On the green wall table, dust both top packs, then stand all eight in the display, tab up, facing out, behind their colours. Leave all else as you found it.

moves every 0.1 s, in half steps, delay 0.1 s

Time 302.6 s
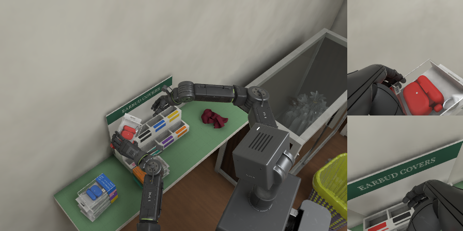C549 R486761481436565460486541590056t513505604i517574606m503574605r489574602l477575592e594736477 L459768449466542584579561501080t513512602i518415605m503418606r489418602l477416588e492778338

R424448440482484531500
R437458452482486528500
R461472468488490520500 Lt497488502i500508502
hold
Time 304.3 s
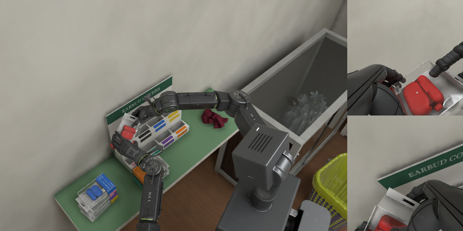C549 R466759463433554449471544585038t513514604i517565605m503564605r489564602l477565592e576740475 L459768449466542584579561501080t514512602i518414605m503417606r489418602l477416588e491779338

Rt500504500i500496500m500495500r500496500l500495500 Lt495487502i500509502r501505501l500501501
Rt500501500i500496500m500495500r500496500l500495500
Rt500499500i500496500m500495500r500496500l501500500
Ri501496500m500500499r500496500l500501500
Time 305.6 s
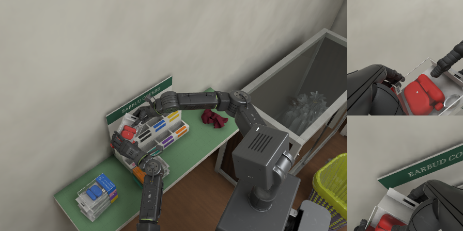C549 R467758462433554449471544585027t513518604i517557605m503557605r490558602l477560592e576740475 L459768449466542584579561501080t514516601i518411604m503415606r489416603l477415587e491779337

R491498503523492498500t501522494l500499500 L525472437482514495500t499508495i500488493m500486494r500486494l500489492
R486500508534486495500 L527484450470522492500t499501499i500495497m500493497r500493497l499495496
R483500511540484495500 L526500467463526491500t500502498i500490494m500492496r500492496l499493494
R483500511541484494500 L529514481461528491500t500496502i500497498m500501500r500499500l499498498
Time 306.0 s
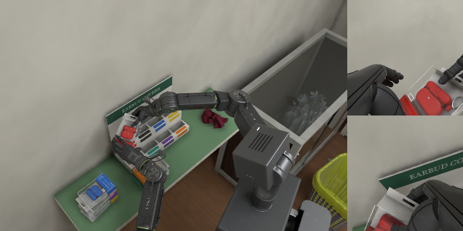C549 R466758463436560452468536588026t514518604i518556605m503556605r490557602l477559592e575739475 L463764439472549583580559492080t513522598i518405602m503403601r489404598l477407582e486778329

R486498511544484494500 L531526492459528489500t500502498i500491494m500495496r500494496l499493494
R488494508544484494500 L534536501459528489500t500498501i500499499m500501501r500501500l499497498
R489494505544484494500 L534544506459528489500t500502498i500495496m500498498r500498499l500497497
R487492504544484494500t500522494m501494498r500498500l500499500 L534550509461526491500t500499500i500500499m500501501r500501501l500499499
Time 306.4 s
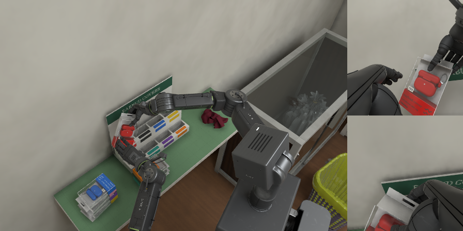C549 R463759465442573462461516591026t514518604i518556605m503556605r490557602l477559592e572738474 L469769438487568573580550467080t513520598i517402600m503401599r489400596l477405580e481772326

R487492504545484493500e479482495 L531556512461526491500i500499498
R489494503544486491500 L529558513461526491500i500499498
R489494503544486491500 L529560513459526489500i500498498e487462529
R489496500544486491500 L527562513459526489500i500497497e488460534
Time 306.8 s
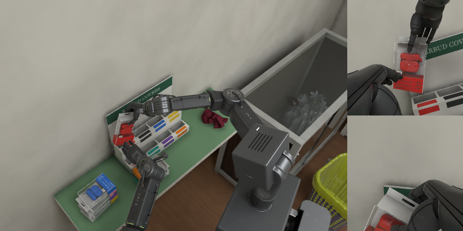C549 R461759467449583477453495588026t514517604i518556605m504556605r490557602l477558592e568735474 L474778439501583556576536446080t513519598i517405602m503401600r489401597l477405581e478767328

R487498498544486491500 L525562512459526489500
R486504497544486491500 L520564509461526491500i501497497
R489510497544488491500 L515564507461526491500i501497497
R490522498540490492500 L511566503465522492500i501497497
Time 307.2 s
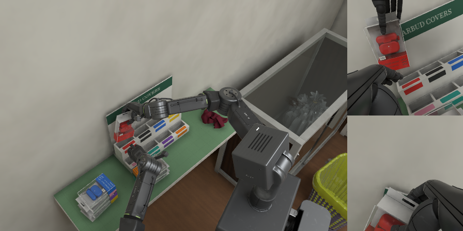C549 R459759468455589495445476580026t514517604i518556605m504556605r490557602l477558592e565734473 L479790441513593535568517429080t513519598i517405602m503402600r489401597l477405580e477761334

R492542500533492494500 L507566502473518492500i500497497
R493556501523494495500 L504554499483512497500i500497497
R493564501 L501534499i500497497
R496554501t499522494r500497499l500499500e490522493 L500514497497502500500i500497497
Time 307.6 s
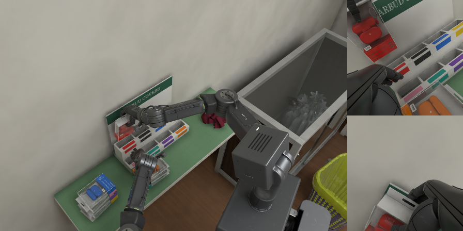C549 R457765469458590511440464571026t514518604i518556605m504556605r490557602l477558592e563736471 L480801442520597516560501420080t513519598i518405602m503402600r489401597l477405580e479760340

R499532499e493510496 Li500497497
Li500497497
Li500497497
L503498497i500497497
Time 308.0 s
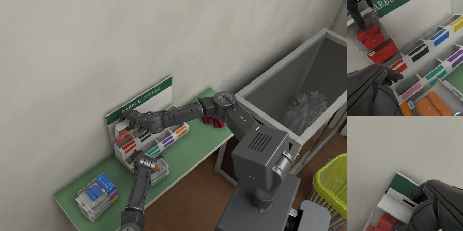C549 R457772470459590512439463570026t513517604i518556605m504556605r490556602l477558592e562738471 L480803442520597515559500419080t513519598i517405602m503402600r489401597l477405580e479760340

Li500497497
R499500499t500521494i499490497l500498500 L503504497i500497497
R493508504497496494500t499518496i499491498m500495499l500499500 L504528496500494500500
R488518508495492489500t499516496i500492498r500498500 L507556496500490500500i501497497
R491522508495492489500t499514497m500496499l501499500 L509566495500488500500i501497497
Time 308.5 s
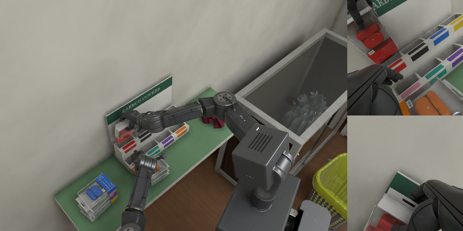C549 R456773470460591511438464570027t513517604i517556605m503556605r490556602l477557592e562738471 L480805442520597515560500420080t513519598i517405602m503402600r489401597l477405580e479761340

R496522504 L509560497500490500500i501497497
R501520499499498496500t498513497i500493498 L506546494500492500500i500497497e514518506
R502516493 L506534494500494500500t500497502i500503502m500503502r500504502l499508506
R502510484t498512498m500497499 L503520494t500495503i500511504m500505503r500506503l500510507
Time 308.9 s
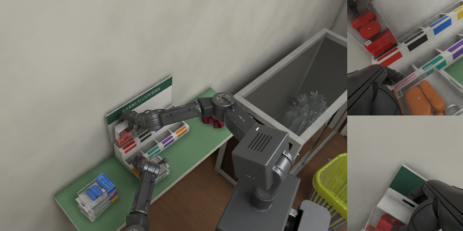C549 R455777471464593508434469568027t513517605i518556605m503556605r490556602l477557592e561739470 L482815441519597516565500424080t513519599i518405602m503402600r489401597l477405580e483766341

R501506477i499494499 L502512496m500505503r500506503l500509506
R500508483494500500500t499512498 L501504499t500496502i500506502m500505503r500505503l500505503
R499512499490500498500 Lt500499500i500497499m500505502r500504502l500499500
R497522517483498497500 Lm500505502r500504502
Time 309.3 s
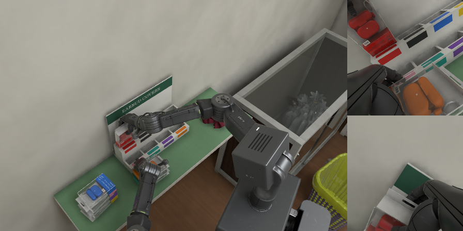C549 R455779469464593507434470569027t512516605i517556605m503556605r489556602l477557592e560740470 L482817441519597516565500424080t513516601i518413605m503408604r489408601l477414587e483767341

R497530528480498494500l499500500 Lm500505501r500505501
R495534530480498494500 Lm500504500
R494530525485500495500 Lm500505500r500505500
R493524515490500496500t500512498i500495499l500499500 Lm500505500r500505500
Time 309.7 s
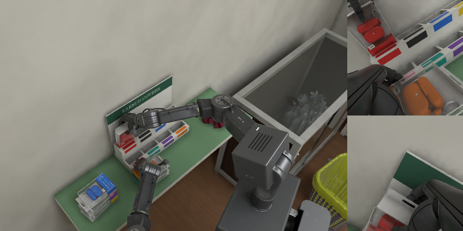C549 R454784473467594496433479571027t512516605i517556605m503556605r489556602l477557592e560741469 L482817441519597516565500424080t513516600i518410604m503413605r490413602l477413586e483767341

R494518508494500497500 Lm500506500r500505500
R497510503497500497500 Lm500505500r500505500
Lm500501500r500502500l499501500
Lt500494502i500503501
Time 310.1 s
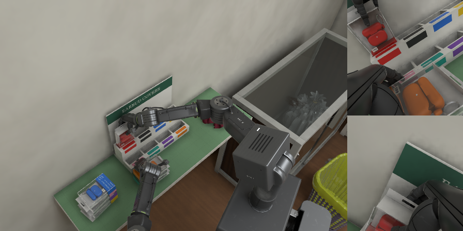C549 R454787475469595493432483572027t513516605i517556605m503555605r490556602l477556592e559742468 L482817441519597516565500424080t513516600i518410604m503418605r490418602l477413586e484767341

Lt500489503i500505501m500501500l499501501
Lt499490503m500502500r500501500l500502501
Lt498493502i500503501m500504500r500503500
R499500501t500506499i500497499m500499499r500499500 Lt497494501m500506500r500504501l500501501
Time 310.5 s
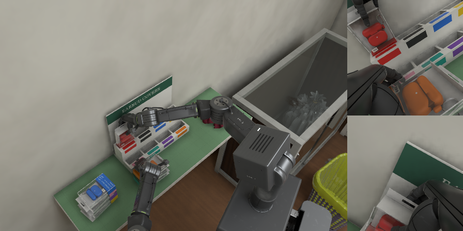C549 R453787475469595493432483572027t513516605i517556605m503555605r490556602l477556592e559742468 L482817441519597516565500424080t515512602i518413604m503416605r489417602l477414587e484767341

R499498501t499500500i500499500m500499500r500501500 L500498500t496493502i500503502l500498499
R499496501t500499500i500501500m500501500l500501500 L500496500t496492502i500505502m500507501r501505501
Rt500499500i500502500m500503500r500502500l500502500 L500494500t496491502i500507502r501504501l500502501
R500480500t500499500i500503500m500504500r500503500l500504500 L501484499t497489502i500509502l500501500
R501450499t500499500i500504500m500506500r500504500l500504500e498474504 L501468499t498487502m501507500
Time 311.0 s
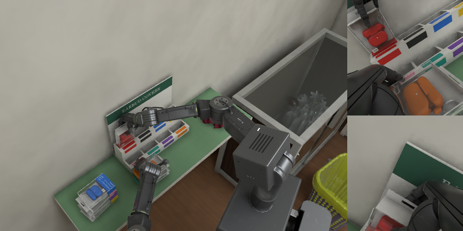C549 R453787475469595493432483572030t513513605i517556605m503554605r489557602l477557592e558742468 L482817441519597516565500424080t513513602i518412604m503417605r489418602l477413586e484767341

R507420496496502501500t500497499i500505500m500509500r500505500l500505500e507460510 L500448497506496503500t498487502m501509500l500497499
R517402492486508505500t500493499i500511500m500514500r500511500l500511500e514456514 L497432497517488506500t498487502i500508502m501510500l500496498
R529404489474514508500t500498500i500505500m500515500r500505500l500507500 L494422497528480509500
R540418490466518511500t500496500i500508500m500519499r500508500l500508499 L487420498535476511500t498486502i499510503m500511500l500499500
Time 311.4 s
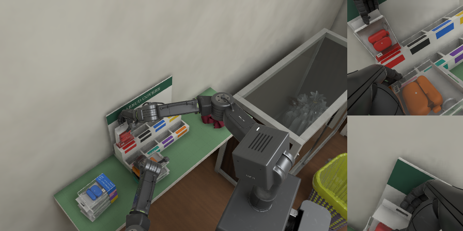C549 R454777474468594491434484573039t513510604i517563605m503559605r489563602l477564592e560737470 L482810442517597519567503426080t513510603i518413604m503416605r490416602l477412585e482765340

R547434488460520510500t500499500i500503500m500511499r500503500 L482422501538474514500t498485502i499511503m500512500r500506501l500502501
R550450488459522512500i500505500m500504500r500505500 L474428502541474514500
R547460491457522513500t500499500i500504500r500504500l501502501 L473434504542474515500e506520483
R538468494457522513500m500497501 L467438504544474514500i500513503m501511500l500499499e509522486
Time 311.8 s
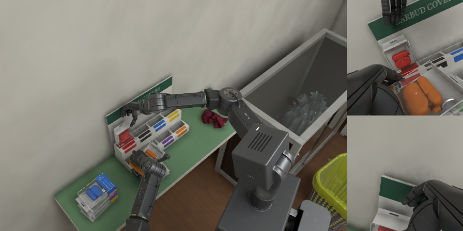C549 R460765473460589476443496582053t513507604i517569605m503575604r489570602l477571591e567734473 L478797443507591540576522438080t513510603i518412604m503416605r489416602l477412585e481767335

R531474495457520513500t500498500i500503500m500499501r500503500l500503500 L463442505544474514500e513524490
R526478498459520512500t500499500 L462444506544474514500e518528496
R521480496459520512500 L460446508544474514500e521528502
R518480499457522510500 L462446509545476515500
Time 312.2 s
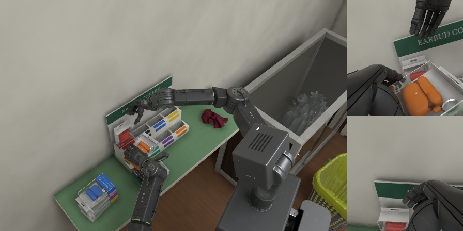C549 R466760472450577462453513587056t513505604i517573605m503573606r489574603l477574592e574735475 L472787445493579561581540457080t513510603i518413605m503416605r489416603l477411585e483771333

R517478500457522510500 L462446509545476515500
R516476499457522513500 L462442509545476515500
R518474496457520513500 L462440509544478514500
R523468495457520513500 L463438508544480514500
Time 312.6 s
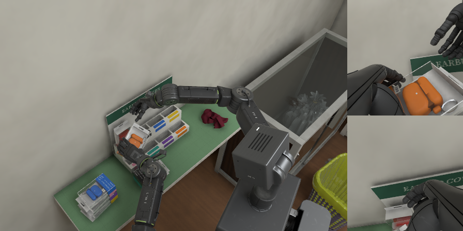C549 R468757472439563452463531587056t513505604i517574605m503573606r489574603l477575592e578736476 L465777447478561576582554480080t513510603i518413605m503416605r489417603l477411584e487775334

R520470495466516511500e524494505 L472448505535484511500e516506523
R514480495479510507500 Le510500516
L494486500511494503500
hold
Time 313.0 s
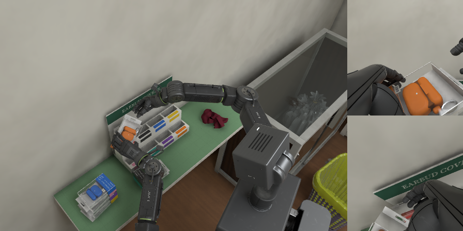C549 R471752471430548447469547583056t513505604i517574605m503573606r489574603l477575592e583736477 L460768449467543584579561500080t513510603i518413605m503416605r489416603l477411584e490777337

L500498497t497486502i499511503r501506501l500499500
hold
R500502494
R488518481497498497500 Lt498487502i499512503m500512500r501506501l500502501
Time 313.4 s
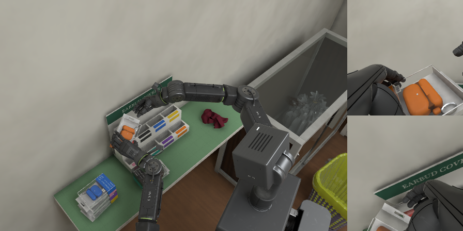C549 R471752471430547446469548582056t513505604i517574605m503573606r489574603l477575592e584735477 L459768449466541584579561502080t513510603i518413605m503416606r489416603l477410584e490777338

R474534467496496496500t500503500i500498500m500497500r500498500l500498500
R470542463494494494500t500505500i500496500m500495500r500496500l500496500
R472538465t500505500i500496500m500495500l500497500 Lm501512500l500499499
R479528470497496497500t500505500i500496500m500495500r500500499l499500499
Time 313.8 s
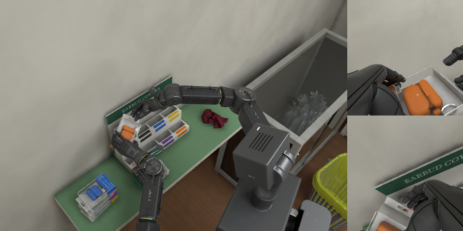C549 R468756468432548444468550581053t513507604i517572605m503572606r489573602l478571593e580737476 L459768449466541584579561502080t512511603i518413605m503416606r489416603l477411585e490777338

R484522471497496497500t500505500i500495500m500495500l499502498
Ri500495500m500498500r500499500 Lt505487502i499511502l499501501
Rt500504500i500495500m500500499r500499501l499506498
Rt500504500i500495500m500500499r500499501 Lt506487502i499508502m502513500
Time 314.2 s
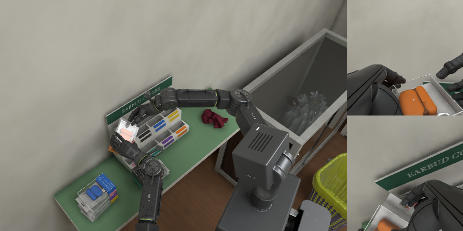C549 R465760465434549443468551580047t513513604i517566605m503577606r489576601l477569592e577739475 L459768448465541584579561502080t509510603i517415606m502415606r489415603l477410584e490777337

Ri500495500m500499500r500499501
Rt500503500i500494500m500499500r500499500 Li500502501m502515500l500502501
Rt500503500i500494500m500499501r499499500
Rt500503500i500494500m500499500
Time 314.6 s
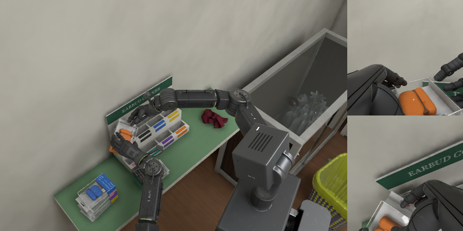C549 R465761465434549443468551580043t513516604i517560605m503584605r490582602l476575591e577739475 L459768449466542584579561502077t513508604i517420607m502415606r489415603l476410584e490777337

Ri500494500m500499500
Rt500502500i500494500m500499500r499497501
R500500492t500502500i500494500
Rt500502500i500499500 Lt499489501i499499499r501508501l499501501
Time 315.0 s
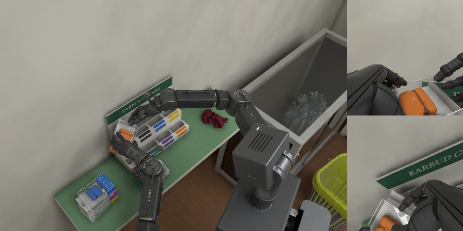C549 R465760465434548443468551580038t513519604i517554606m504586605r490584601l476575591e576739475 L459768449466542584579561502077t514508604i517421607m502415606r489415603l477410584e490777337

Rt500502500r499497501
Rt500502500
Rt499502500i500499499
Rt499502500m500499500r499498501 Lt498489501m503516499l499503502
Rt500502500
Rt500502500
Rt500502500r499498501
Rt500502500i500499500
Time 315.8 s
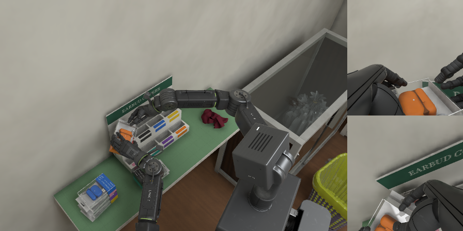C549 R465761464434548442468551580034t513525604i517554606m504587605r490585602l476575591e576739475 L459768449466542584579561502077t513508603i517422607m502415606r489415603l477410584e490777338

hold
Rr500499500
Rt500501500 Li500497499m503516500r501509501l498504502
Rt500499500i500497500m500498501l501498500
Rt500504498i500494498m500496501r500498501
Rr499497501 Lt498488501l498501501
Ri500495498l500498500
Rr499498500
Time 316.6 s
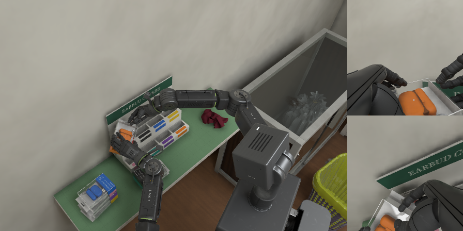C549 R465761464434548442468551580028t513528603i518551605m504587605r490586602l477573591e576739475 L459768449466542584579561502077t513508603i517422607m502415606r489416603l476411585e490777338

hold
Rl500498500 Ll499504502
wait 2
R500498494l500499500
R500498497l500499500
hold
Rr500497501l499499500
